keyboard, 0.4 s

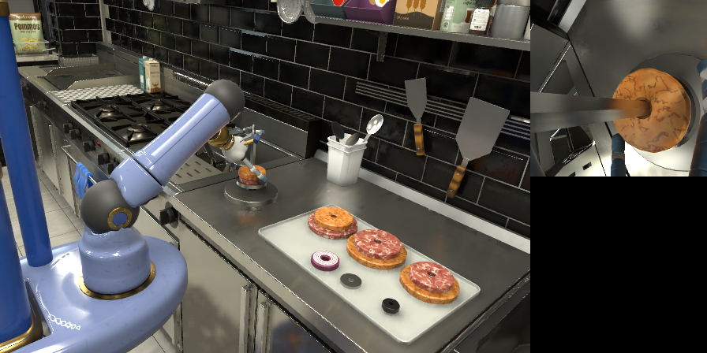R -16 561 1351, 54 65 54, -36 75 -56, 142, tips 0 -112 126, 82 47 140, -49 28 147. Base. Camera 673, 2 41 91, 100 -6 0

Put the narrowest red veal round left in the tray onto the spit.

> a22 r6 s23
